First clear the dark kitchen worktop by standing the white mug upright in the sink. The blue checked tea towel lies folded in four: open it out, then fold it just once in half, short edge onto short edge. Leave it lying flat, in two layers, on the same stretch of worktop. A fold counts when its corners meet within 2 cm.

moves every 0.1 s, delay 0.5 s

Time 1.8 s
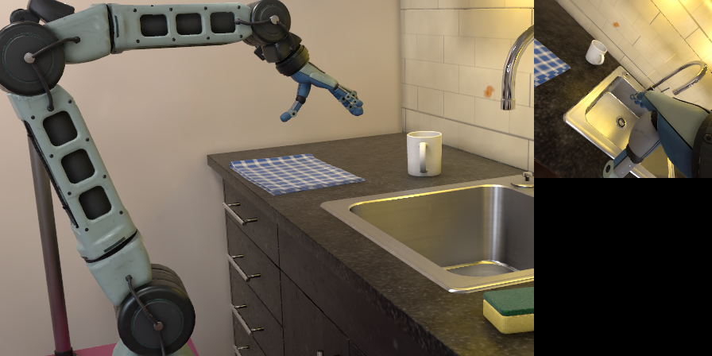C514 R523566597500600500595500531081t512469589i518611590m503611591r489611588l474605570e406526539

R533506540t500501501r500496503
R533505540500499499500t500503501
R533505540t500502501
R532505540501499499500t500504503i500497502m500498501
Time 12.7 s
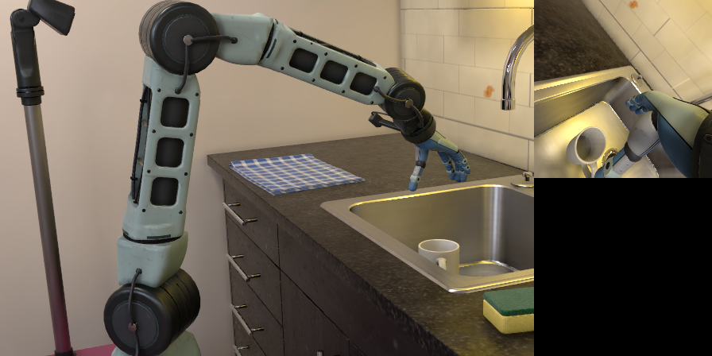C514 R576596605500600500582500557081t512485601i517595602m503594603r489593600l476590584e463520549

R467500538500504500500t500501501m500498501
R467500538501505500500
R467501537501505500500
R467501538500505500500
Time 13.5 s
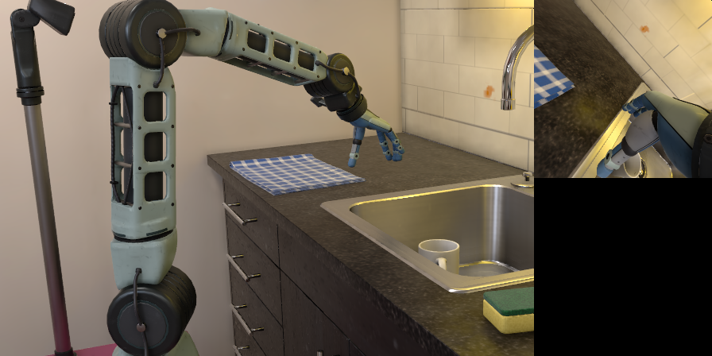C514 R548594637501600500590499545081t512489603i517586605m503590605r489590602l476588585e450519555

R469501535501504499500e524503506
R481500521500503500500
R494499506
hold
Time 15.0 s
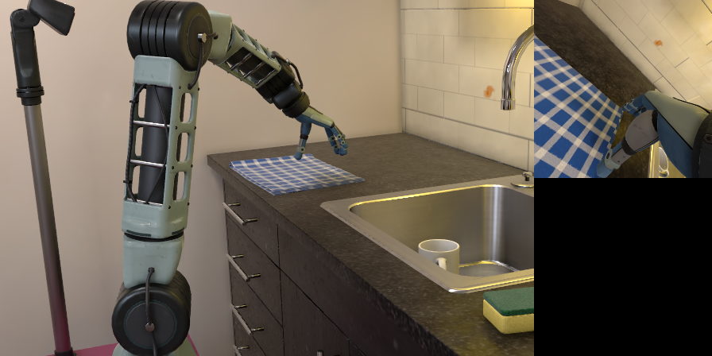C514 R525595663502600500594498534081t512489603i517586605m503590605r489590602l476588585e462521559

Ri502503499m502500500r501447475l505457499
Ri502502499r502456458l506448476
Rr501479462l504466460
Rl501488469
Rl500500486
Rr500500498l501500498
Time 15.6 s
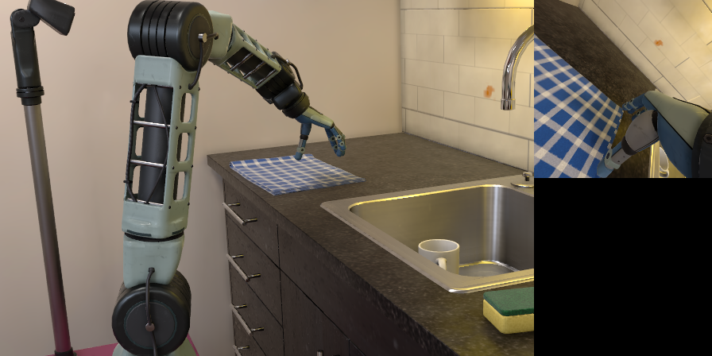C514 R525595663502600500594498534081t512489603i519587605m504590605r490555597l478567591e462521559

R499507499t500509502i500497500m500495500r500500496l501501497
R500521499i500497500
R500528499t500507501i500499500m500496500
R499529499i500502499m500496500
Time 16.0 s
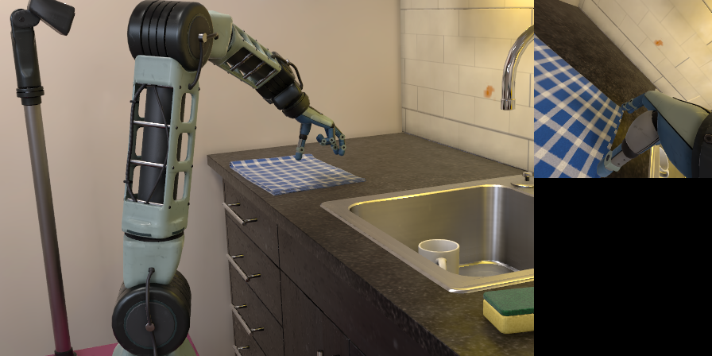C514 R525595663502600500594498534081t512489603i520585605m505590605r491534559l482532553e462521559

R499522499m500496500
R500514499t500499500i501505499m500501500
R499508499t500507501i500504499m500498500
Rt501500500i501504498
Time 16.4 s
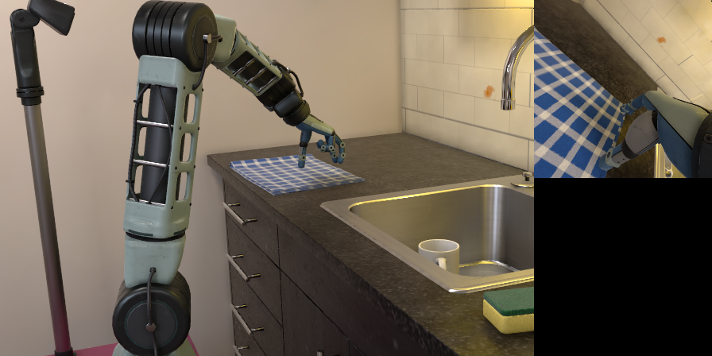C514 R525601663502600500594498534073t512497605i519580607m505586605r491534556l482533550e464521559

Rt500499500i500501499
Ri500499499
Rt500506500i500499500m500497500
R500502496t501513501i500496501m500493500r500500498l500500498
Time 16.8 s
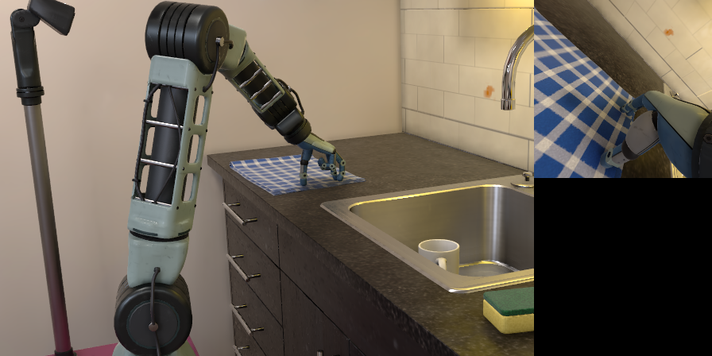C514 R525610663502600500594498534071t512498605i520581607m505583605r491534556l482533550e468522561

R503501490t501517500i500494501m500491500
R507501481500501500500t500513500i500496500m500493500r500500497
R510501473500502500500t499507500l501500498
R511501468500502500500t498503499i500498499m500496500r500500498
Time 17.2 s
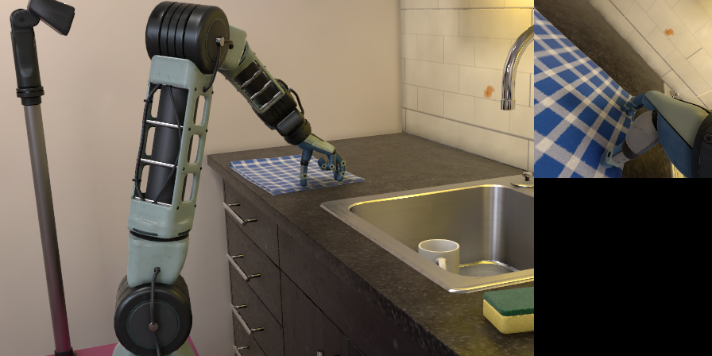C514 R525610663502600500594498534071t512498605i520581606m505582605r491534556l482533550e468522561

R511501467500502499500i500497499r500500498l500500498
R511501466500502499500r500501498l500501499
R512501466500502500500i500498500m500497500r500501499
R507492473500502500500r500501501l500500501
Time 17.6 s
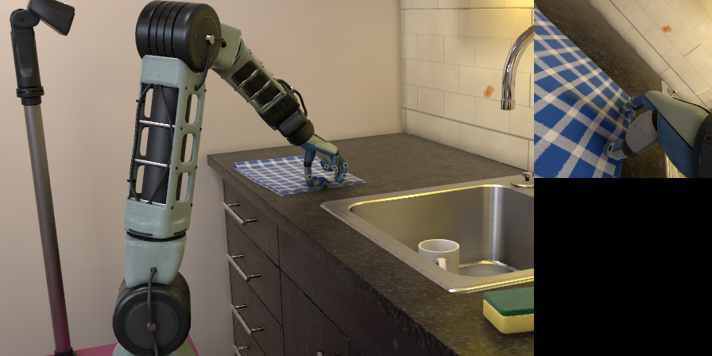C514 R528610656501600500595499533053t515510605i520576606m505575605r491534553l482533547e462521558

R499477484
R487472491t500508500i500495500m500495500l500499502
R472482491t501520497i500489500m500490499l501500500
R464494488500499501500t500500501i500498500m500498501r500499504l501500503
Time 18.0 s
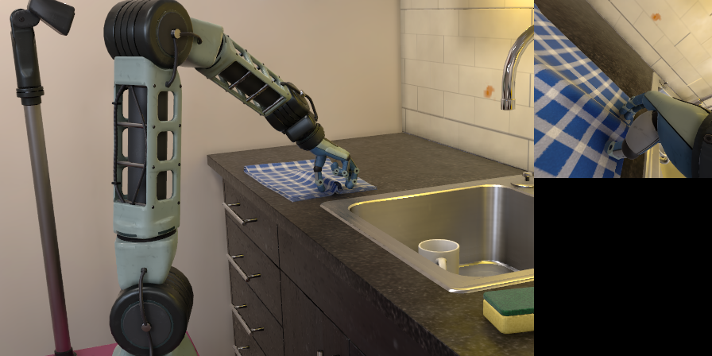C514 R533610644502600500595498530048t514512604i520573605m505572605r492534551l482534546e453520557

R461499487499498502500t499493501i500498500m500501501r500499503e454506494
R470501490l500499502e467506495
R486501495r500500501l500500501
R497500499
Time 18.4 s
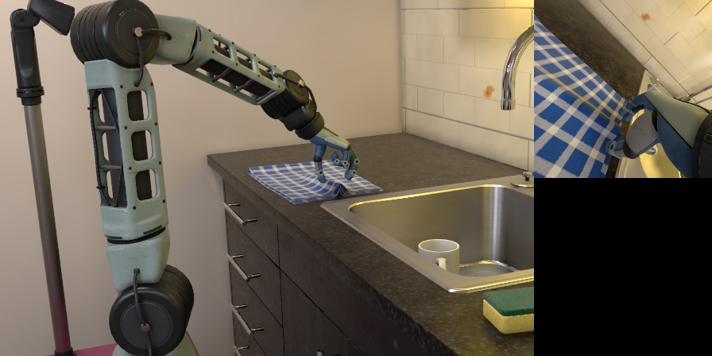C514 R528602637502600500596498529034t513520604i520567605m505565605r492535552l482533547e434520556

hold
R500500500
R503509501500499500500
R507519502500497500500
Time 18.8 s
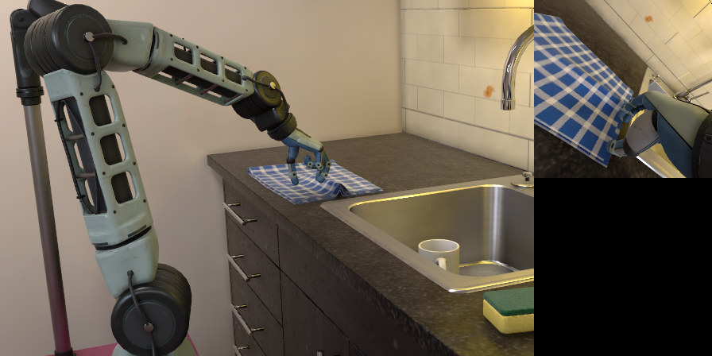C514 R516602632500600500595500531040t512514605i520566605m505566605r492534555l482533550e421522554

R506520502500497500500
R501513501
R499506500
hold
hold
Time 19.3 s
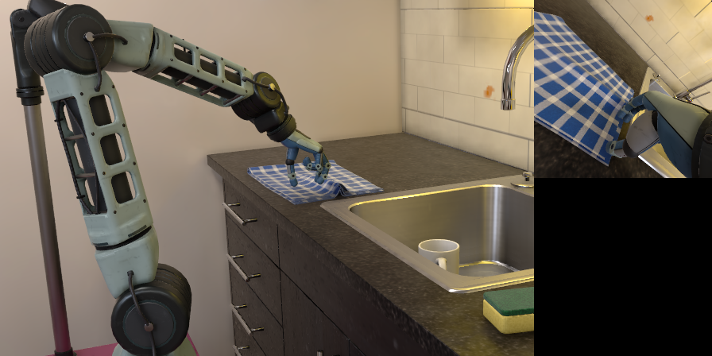C514 R517605633500600499595500532040t512513605i520565605m505566605r492534556l482533550e424521555

R499500499
R499499499t500505500i500496500m500496500
R499499500t500506500i500495500m500495500
Ri500495500m500495500
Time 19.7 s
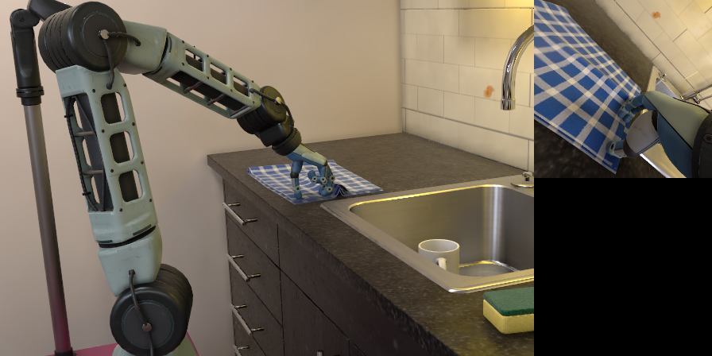C514 R519610633500600499594500534040t512513605i520565605m505566605r492534556l482533550e426521555

Rt500505500i500495500m500495500
Rt500505500i500495500m500495500
Rt500505500i500494500m500495500
Rt500506500i500494500m500495500
Rt500507500i500494500m500495500
Rt500507499i500494500m500495500
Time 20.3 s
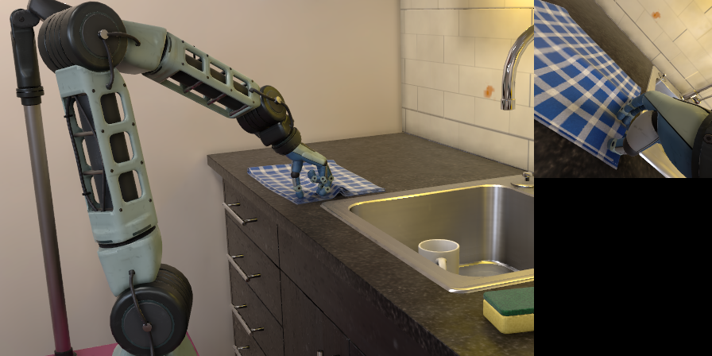C514 R518610633500600499594500534030t512518605i520560606m505561605r492534556l482533550e426521555

Rt500508499i500494500m500495500
Rt500508499i500493500m500495500
Ri500493500m500495500
Rt500505500i500493499m500494500
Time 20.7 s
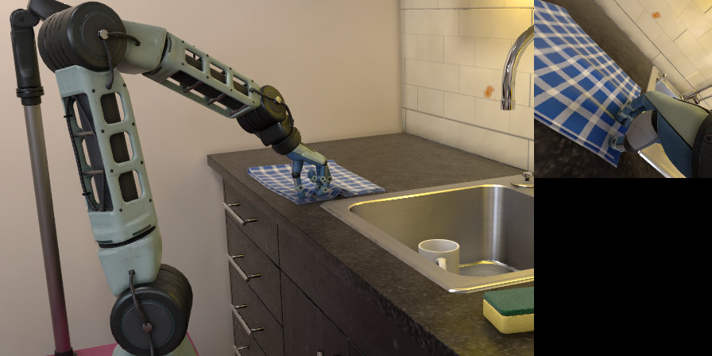C514 R518610633500600499594500534019t512522605i520553606m505555605r492534556l482533550e426521555

Rt500505500i500492498m500494500
Rt500506500m500494500
Rt500508499m500493499
Rt500505499
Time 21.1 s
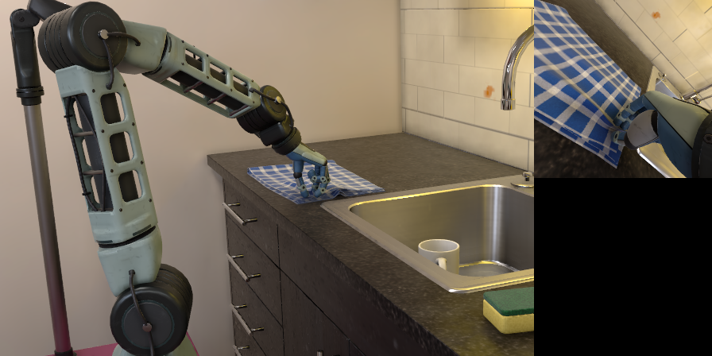C514 R518610633500600499594500534005t513530605i520546606m505549606r492534556l482533550e426521555

Rt501511497i497494498m499495498r500500499
Rt501516495i496493497m499493496r500500498l500500498
Rt502519493i496491496m498492495r500500497
Rl501500498
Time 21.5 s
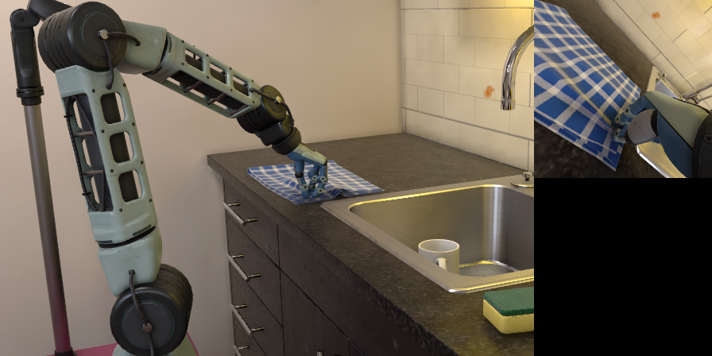C514 R519609633500600500594500534000t512530606i522541605m506544607r492534556l482533550e426521555

Rt502518494m499492496r500500498l501500498
Rr500500498
Ri496492497r500500498l500500498
Rr500500498l500500498
Rr500500498
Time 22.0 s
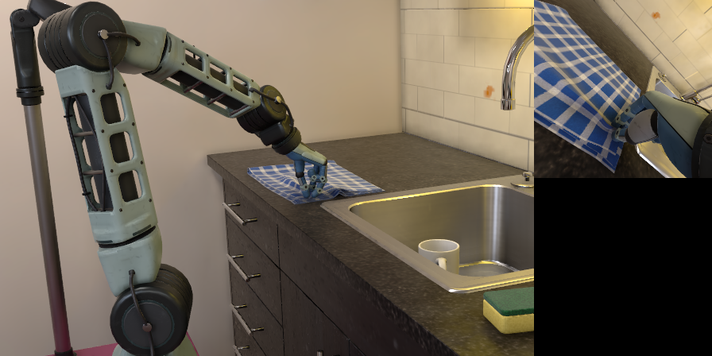C514 R518609633500600499594500534000t511531606i521541605m504543606r492534553l482533548e426521555

Rr500500498l500500498
R499498500r500501498l500501498
R499491502
R498482505
R497478507r500501499l500501499
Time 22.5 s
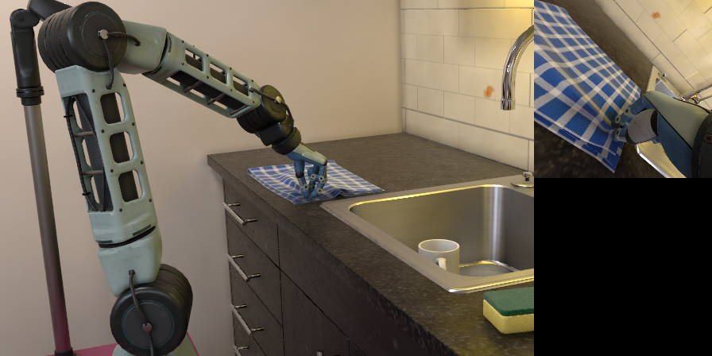C514 R518609633500600499594500534000t511531606i521541605m506543606r492533550l482533545e426521555

R497479507
R498487505
Rr499501499
hold
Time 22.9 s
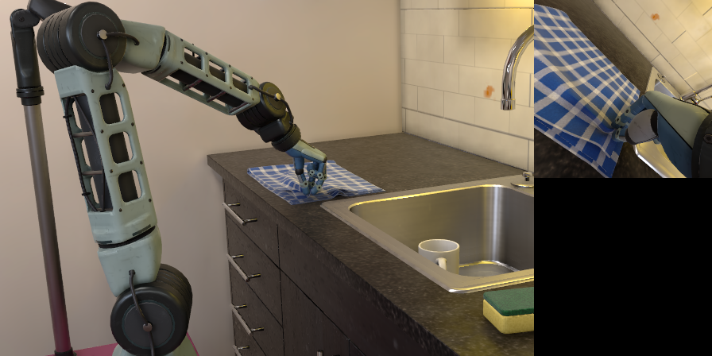C514 R518606634500600500594500534000t511531606i521540605m506543606r492534548l482534543e425521555

hold
Rr500501500
hold
hold
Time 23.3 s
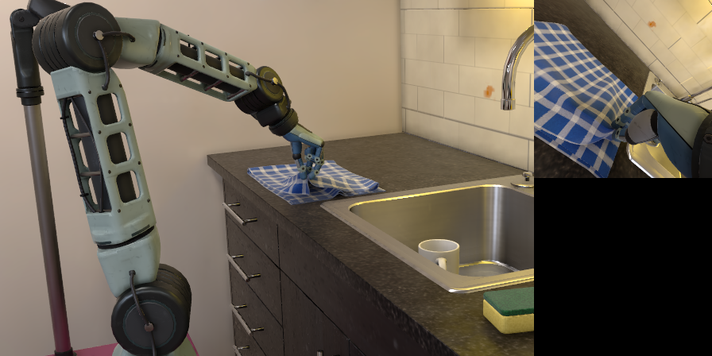C514 R517600637500600499594500534000t511531606i521540605m506543606r491536547l482535542e424521554

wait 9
R496480510502499501500
R493461521503498502500
R491456526503497501500
R491459529503497501500
R490460532503498502500
R489461534503498502500
R488463535504497501500
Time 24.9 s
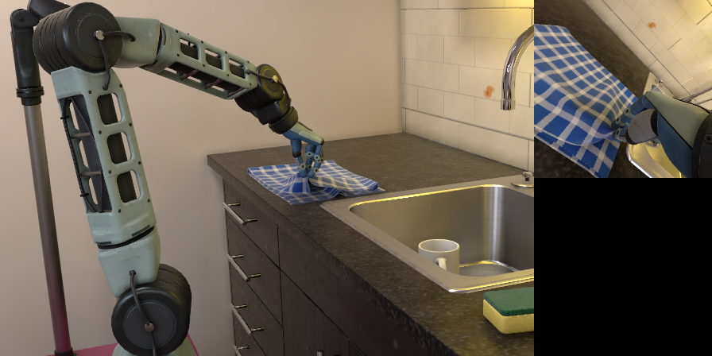C514 R516594640499600501594501535000t511531606i521540605m506543606r491536547l482535542e425521553

R489465535504497501500
R489466537503498502500
R488467539503498502500
R488469540504497501500
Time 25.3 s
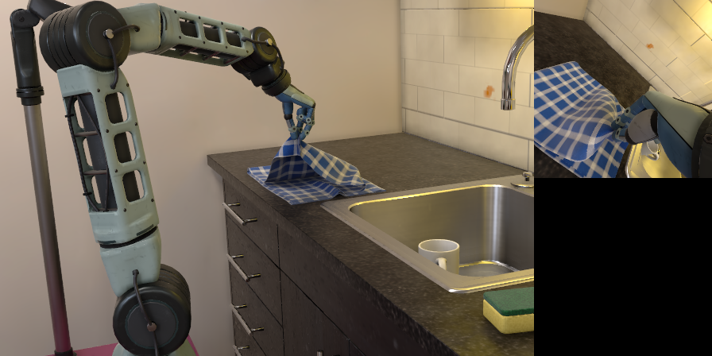C514 R512576653496600506592501538000t511531606i521540605m506543606r491536547l482535542e431520554

R487470540504497501500
R487472541503497502500
R487473542503497502500
R486475544503498501500
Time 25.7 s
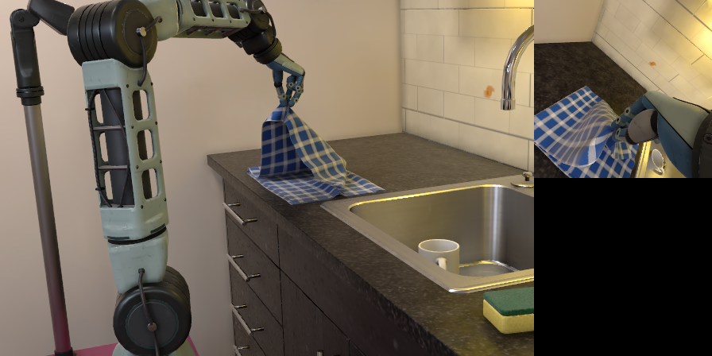C514 R508563667494599510591501541000t511531606i521540605m506543606r491536547l482535542e441519556

R485479544504498501500
R485489546504497502500
R487500545503497501500
R488514545503498501500e514519539
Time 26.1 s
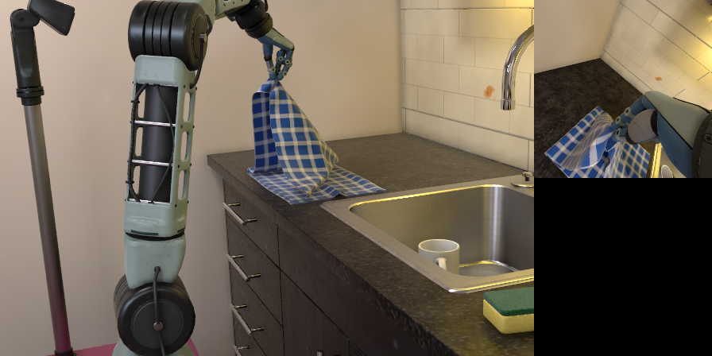C514 R502548688491598515589502546000t511531606i521540605m506543606r491536547l482535542e468523567

R488524542504498501500
R490530539504497502500
R490532537504497502500
R491535536504497501500
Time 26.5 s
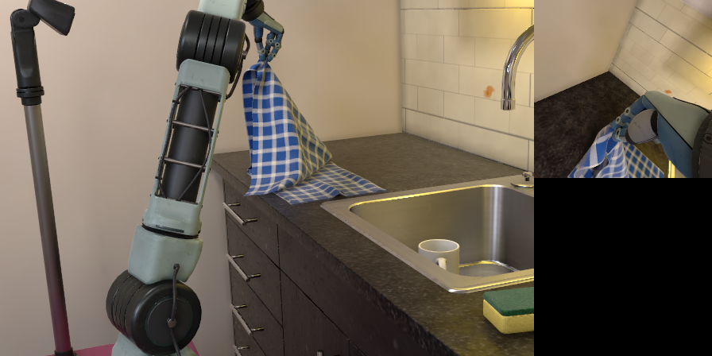C514 R496541708488597519587501549000t511531606i521540605m506543606r491536547l482535542e478531587

R490536535504497501500
R491537534503498501500e508518525
R492538532503498502500
R492538530504497502500
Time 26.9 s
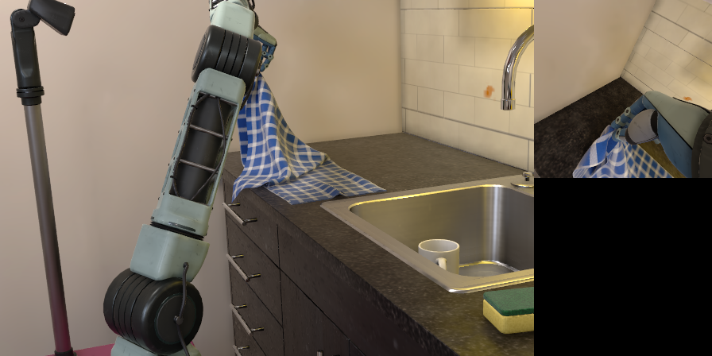C514 R491552726485596523585501552000t511531606i521540605m506543606r491536547l482535542e482538600

R492539529504497501500
R492540528503498501500
R493541526503498501500
R494535521503498501500e506517516
